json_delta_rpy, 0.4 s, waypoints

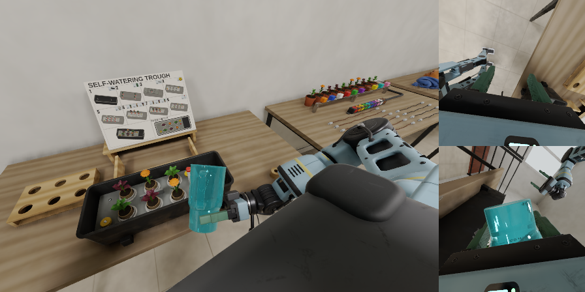R 338 -117 961, 31 95 1, -66 21 72, 85. L 326 342 1063, 0 0 -100, 100 -2 0, 69. Base. Head -32 41. Camera 128 -44 1415, 64 -39 -66, -52 -85 0

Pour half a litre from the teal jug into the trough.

{"right": {"position": {"x": -2.5, "y": 4.7, "z": 6.4}, "rotation": {"roll": 4.2, "pitch": 5.3, "yaw": 0.2}, "grip": 0.68}, "left": {"position": {"x": -0.3, "y": 0.3, "z": 0.1}}}
